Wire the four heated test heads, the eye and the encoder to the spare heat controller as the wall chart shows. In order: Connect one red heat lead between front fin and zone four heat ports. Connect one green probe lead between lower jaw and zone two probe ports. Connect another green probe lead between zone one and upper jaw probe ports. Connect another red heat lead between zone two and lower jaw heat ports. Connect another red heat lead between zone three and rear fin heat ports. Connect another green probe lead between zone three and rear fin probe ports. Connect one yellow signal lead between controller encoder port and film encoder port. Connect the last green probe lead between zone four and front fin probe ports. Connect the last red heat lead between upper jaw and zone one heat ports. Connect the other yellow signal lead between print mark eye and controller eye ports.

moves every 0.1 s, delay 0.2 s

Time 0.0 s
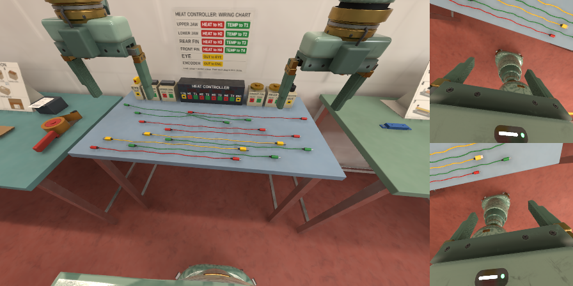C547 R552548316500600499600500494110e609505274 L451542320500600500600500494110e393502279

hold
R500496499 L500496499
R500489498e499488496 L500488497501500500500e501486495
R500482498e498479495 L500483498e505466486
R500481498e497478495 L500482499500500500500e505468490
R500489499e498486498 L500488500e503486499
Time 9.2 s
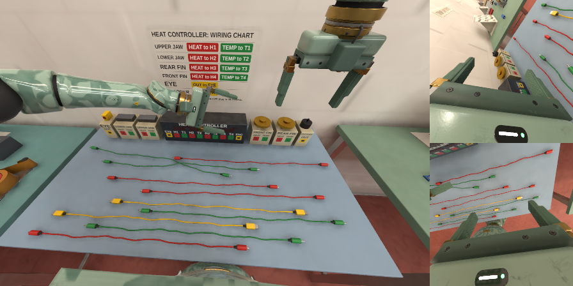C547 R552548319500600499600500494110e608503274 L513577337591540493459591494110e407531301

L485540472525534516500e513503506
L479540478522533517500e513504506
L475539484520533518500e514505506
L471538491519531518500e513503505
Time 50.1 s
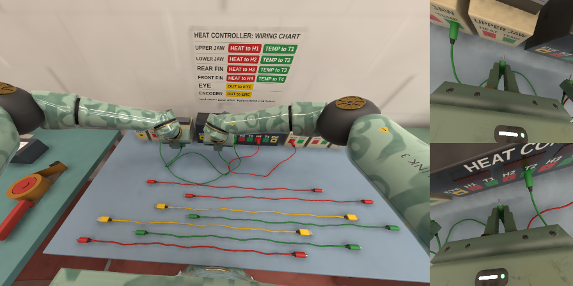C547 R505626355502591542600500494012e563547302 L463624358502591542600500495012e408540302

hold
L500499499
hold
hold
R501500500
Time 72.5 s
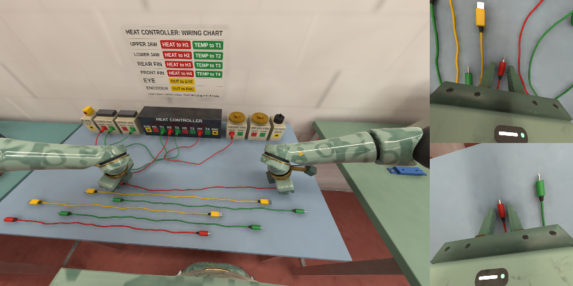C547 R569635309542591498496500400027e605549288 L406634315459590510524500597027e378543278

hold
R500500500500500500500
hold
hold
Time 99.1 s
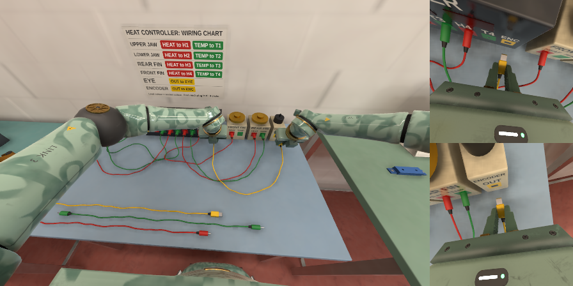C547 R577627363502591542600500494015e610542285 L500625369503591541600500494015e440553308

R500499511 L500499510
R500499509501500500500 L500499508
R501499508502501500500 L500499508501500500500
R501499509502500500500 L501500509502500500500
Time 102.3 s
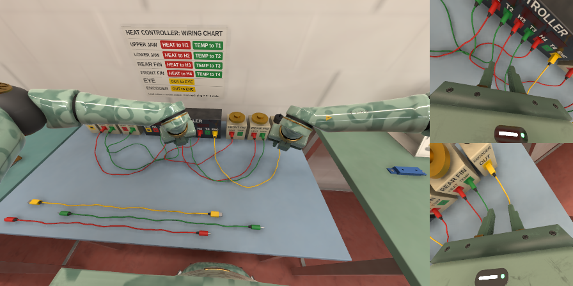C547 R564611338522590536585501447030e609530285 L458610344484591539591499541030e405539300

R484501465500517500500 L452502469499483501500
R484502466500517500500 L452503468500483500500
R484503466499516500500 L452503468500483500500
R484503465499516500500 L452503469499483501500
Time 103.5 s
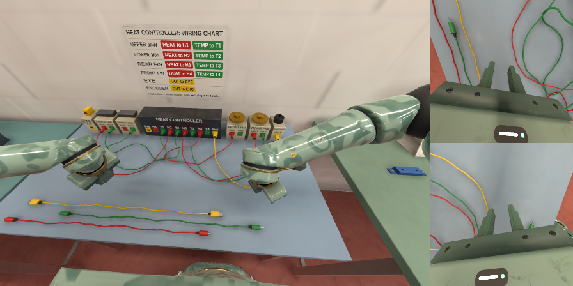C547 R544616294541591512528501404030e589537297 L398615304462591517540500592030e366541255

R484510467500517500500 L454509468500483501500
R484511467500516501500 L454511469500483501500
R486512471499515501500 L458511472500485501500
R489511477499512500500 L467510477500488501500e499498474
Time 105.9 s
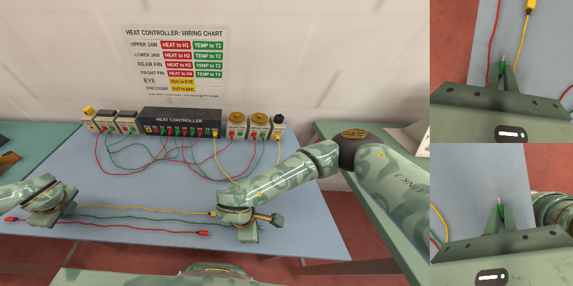C547 R535635276542591498494500400013e577562298 L372635287458591503507500600012e362544235

R500476501500498500500 L502469502500501500500
R501466503500494500500 L506456504500506501500
R501462505500489500500 L511451508500511501500
R500461508500487499500 L517452512500513501500
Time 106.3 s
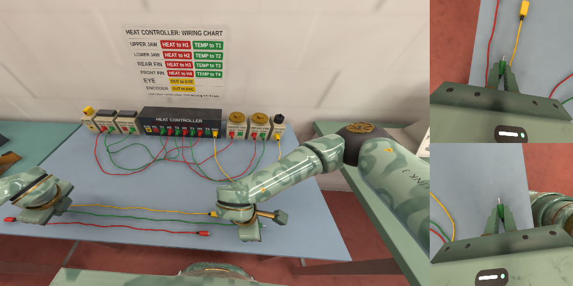C547 R535624277542591501500501400013e577555299 L375621288458591506514499599012e362543229

R500461510499486499500 L522454515499513501500
R500462513499486499500e503466501 L527457518499513500500
R500463516500487500500 L532461521500514500500
R500464520500487500500 L536465524500514500500
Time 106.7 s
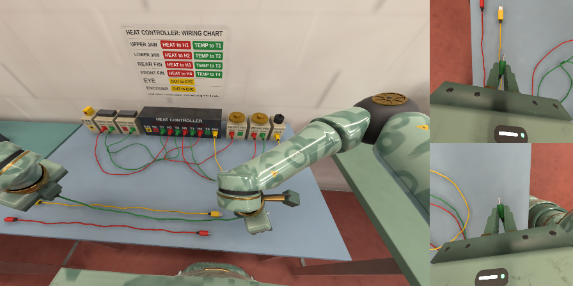C547 R535609281541591508518500402013e578539300 L383604294460591513530500595012e362542229

R500466523500486499500 L539469525500514500500
R500469526500486499500 L541474526500514500500
R500471529500486500500 L542478527500513500500
R500475532500487500500 L544481528500513499500
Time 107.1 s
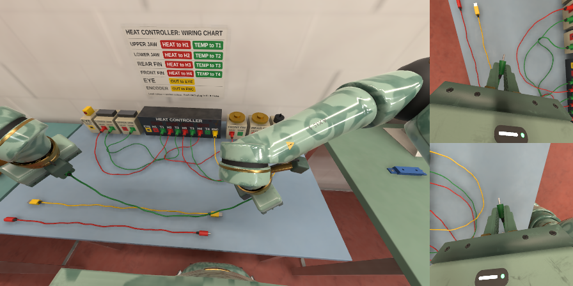C547 R535593292539591517541500409013e581524298 L401589306464590522552500585012e364541246

R500478535500487500500 L545484528500514499500e518490548
R499482537501486500500 L545488529500514500500
R499486538501486500500e508493495 L545490529500514500500
R500491540501486500500e508496496 L546494529500514499500
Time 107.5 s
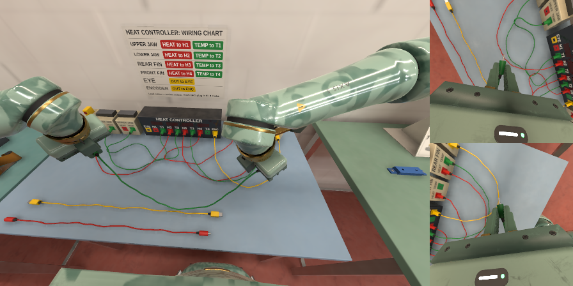C547 R534584308534591524558500419013e585515294 L420583318468590528568501573012e372537267

R500495541501486500500e505499498 L547497529500514499500
R499499541501486500500 L547499529501514499500
R499504540500486500500 L547502529501514499500e531496532
R500510539500486500500 L546505529500514499500e532497529
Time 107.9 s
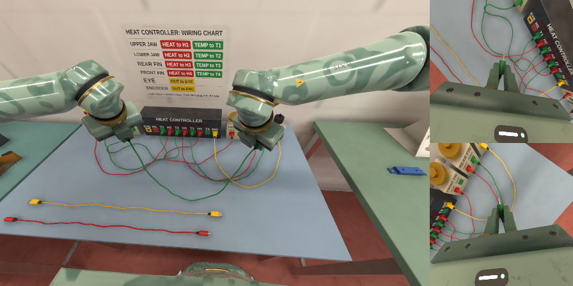C547 R534583325529591531574500432013e586514293 L440581331475591534581501558012e384535285

R500514538501486501500 L545508530500514499500
R499518536501486501500 L545511529501514499500
R499521534501486500500 L544515528501515499500
R498525532501486500500 L543519528501515499500e531508518
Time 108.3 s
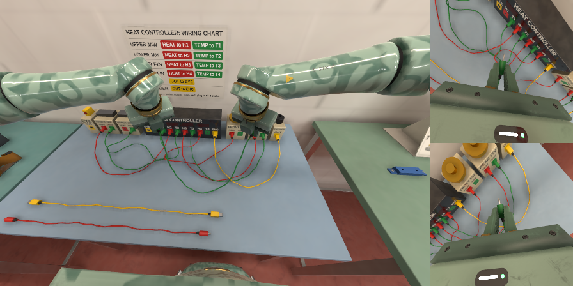C547 R534588340522591535585500447013e587520295 L457584342481591538590501543012e399535297

R498528528501486500500 L540522527501514499500e532508516
R499531525500486500500 L538526526501514499500
R499533522500486501500 L536530525500514499500
R498536519501486501500 L532535523501514499500
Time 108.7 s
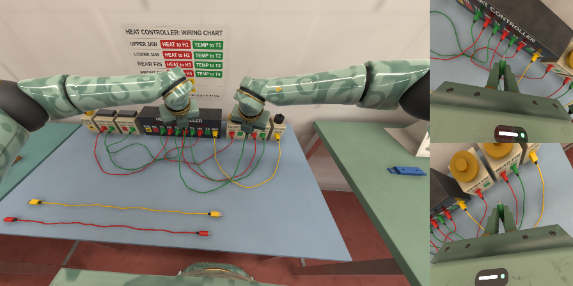C547 R534600353515591539594499465013e585529297 L475593354490591541597501523012e413539304

R498537516501486500500 L528540521501514499500
R497538512500486500500 L522545517501514500500
R497538509500486501500 L516547514501513500500
R499533506501491501500 L509543509501508499500e511530497
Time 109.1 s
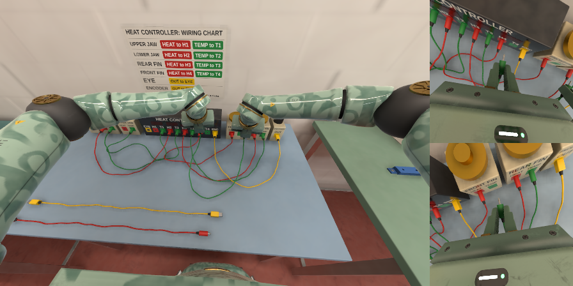C547 R533617361505591541599500488013e585539298 L488613364499591542600501500012e425550307

R500526503501496500500 L504534505500504499500e507525496
R499515500 L500519502
L498507501
R499500499
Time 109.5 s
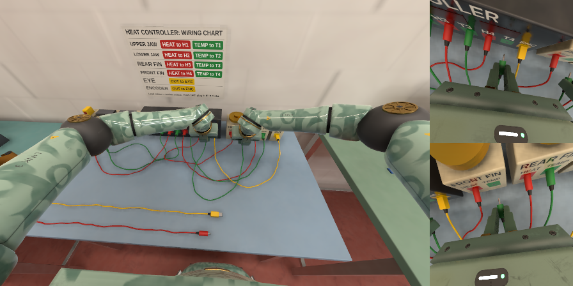C547 R533626362503591542600500494013e584547298 L490624367503591542600500494012e429560306

L499500499
hold
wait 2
L499499499
hold
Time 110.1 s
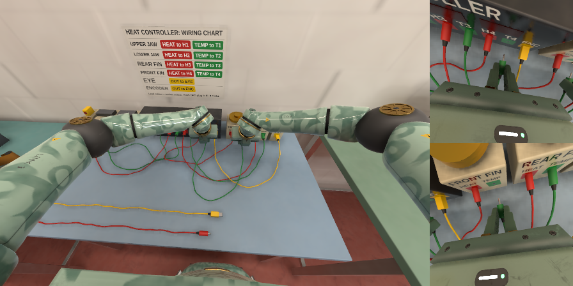C547 R533627362503591542600500494013e584547298 L490624367503591542600500494012e429560306

hold
hold
R499500507 L502501506502501500500
R498500515 L503502512
R499500516 L502501513
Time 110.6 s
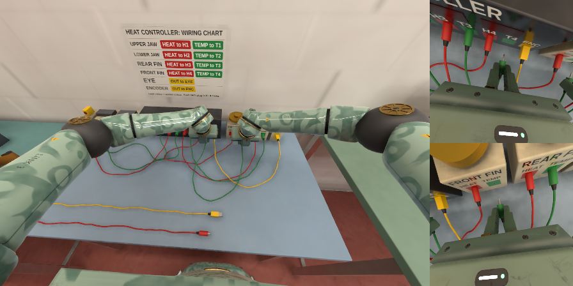C547 R532627364503591542600500494013e583547299 L490624368503590543600500493012e429560306

R501499513 L501500511501500500500
R501498510 L501499508
R501499508 L501499507
R500499509501500500500 L501500508501500500500
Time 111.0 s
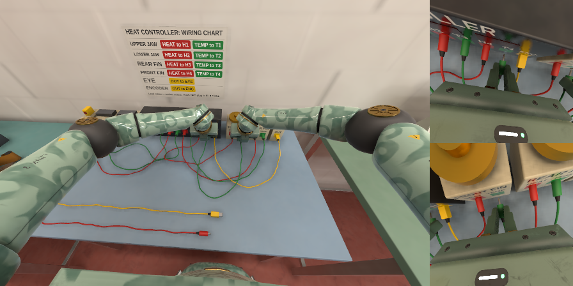C547 R533627369503591542600500494013e579549299 L491625372503590544600500493012e432560306

R501499510502500500500 L501500510
R501499513 L501501512e508497500
R501499513 L501501512501500500500e508494501
R501499512 L501500511502501500500
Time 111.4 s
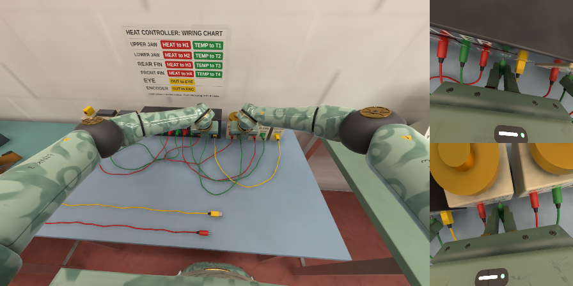C547 R533627373503591542600500494013e576550301 L491625377503590544600500493012e436560307

R501499510 L500500510
R501499502 L500500503
R501499498501500500500 L500500496500500500500
R500499497 L500500496
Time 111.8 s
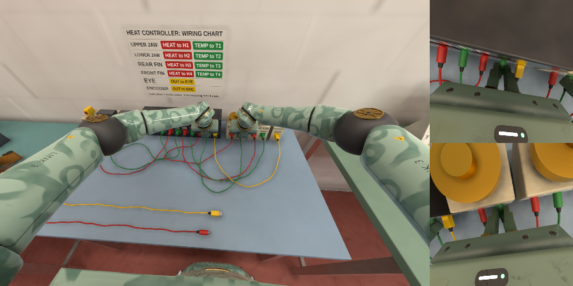C547 R533627374503591542600500494013e576550301 L491625378503590544600500493012e436559307

R500499497500500500500 L500500496
hold
hold
R500499498500500500511 L500500496499500500511
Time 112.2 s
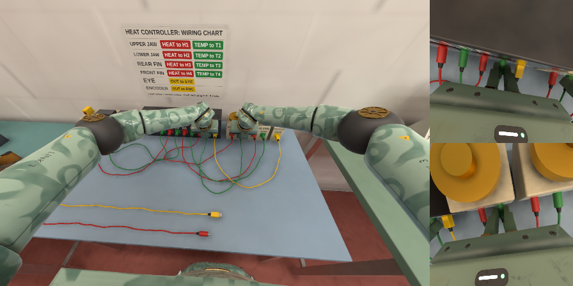C547 R533627373502590543600500494013e577550300 L491625376503589545600500493012e435559306

hold
hold
hold
R500495499 L500495500
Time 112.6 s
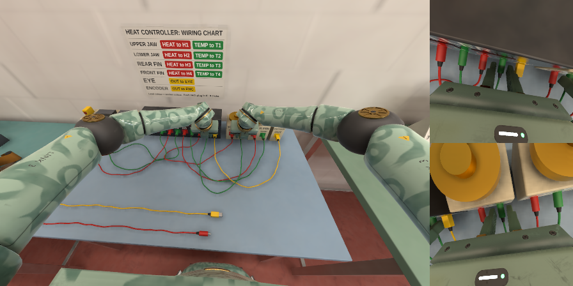C547 R533627373502590543600500494024e577550300 L491625376503590544600500493023e435559307

R500487498 L500487499
R501479492500502500500 L496478493501499500500
R502475484500505500500 L487472484501498500500
R502476476500509500507 L476474477500493500507
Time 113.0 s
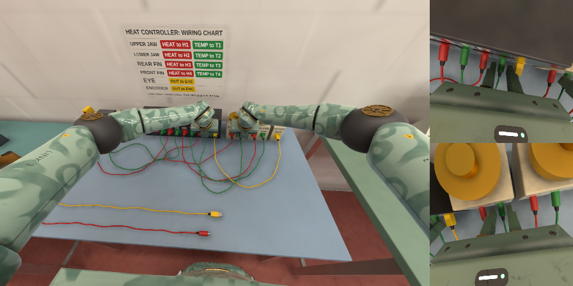C547 R533623372502590543600500494024e579546300 L491621375503590544600500493023e433556307

R503480471499514500500 L467479472499487499500
R504486468499517500500 L461486469499484499500
R505490467500518500500e509491497 L458490468499482500500
R505492466500518500500e506493498 L457493468499481500500
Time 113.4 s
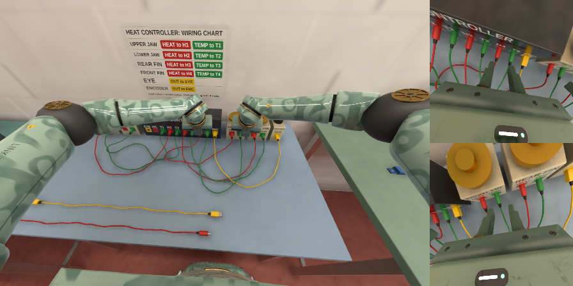C547 R534614362509590542598500478031e584538299 L480612365498590545600499506030e417548305

R505494465499518500500 L456495469499482500500
R505496465499518500500 L456497469499482501500
R505497464499518500500 L456498469499481501500e468498482
R506499464499518500500 L456499468499481500500
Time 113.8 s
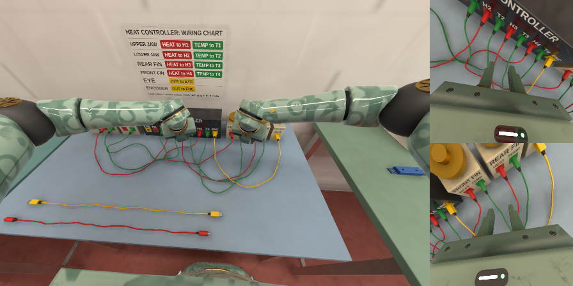C547 R536610346520590538587501451031e587534298 L459609350485590542594499535030e403545299

R505500464500518500500 L456500468499482500500
R505501464500518500500 L455501469499482501500
R505501464499518500500 L455502469499481501500
R506502464499518500500 L455503468499481500500
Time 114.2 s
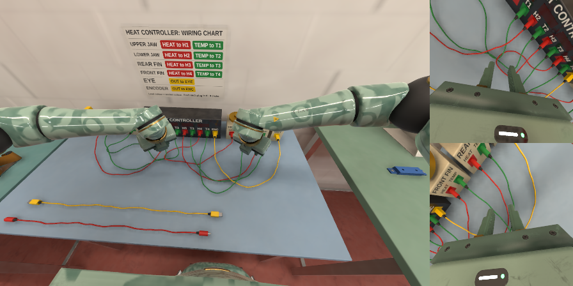C547 R538610333528590532574501433031e587533297 L443609338476590537583499556030e389544290

R505503463499518499500 L455503468499481500500
R505504463499518499500 L455504468500482501500
R504505464499518500500 L455505468500482501500
R505506464499518500500 L455506468499481500500
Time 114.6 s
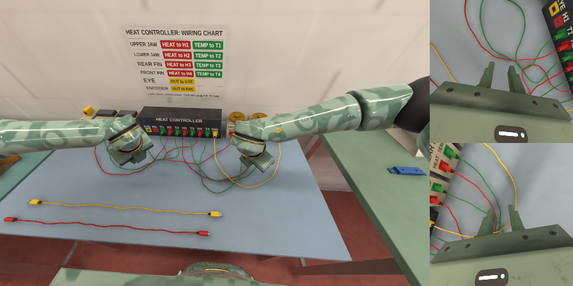C547 R540611318536590523554501416031e587533297 L424610325468590529565499576030e377544277

R505506464500518500500e502515500 L456506468499481500500
R504507464500518500500 L456506468499482501500
R504508465500517500500 L457507469499482501500
R504509465499517500500 L457509469500482500500
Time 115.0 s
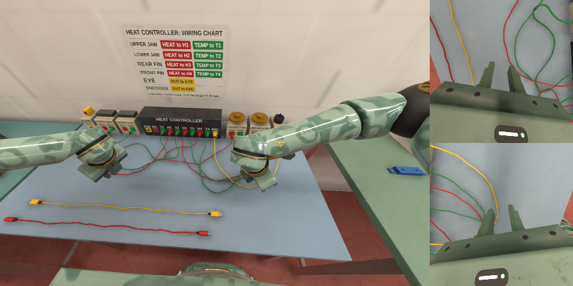C547 R542614300540591512526501404031e588539297 L403613310461590517539499592030e368544260

R503511466499517500500 L458511469500482500500
R503512470500516500500 L463511471499484501500
R503512476500513500500 L470511477499487501500
R502509484499509500500 L480508485500491500500
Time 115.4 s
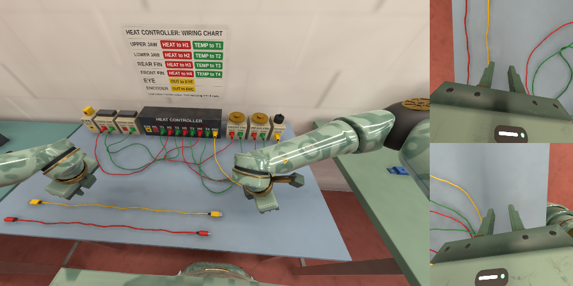C547 R543618288542591502505500400031e589547297 L388617298459591507517500599030e363544243

L491504493
L499500498500499500500
hold
hold
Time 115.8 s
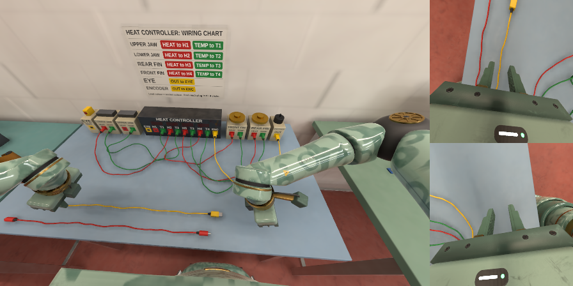C547 R544621282542591497494500400031e589550296 L381620293458591502506500600030e363543238

L500500500
hold
B499504500
B497510500
B495518500
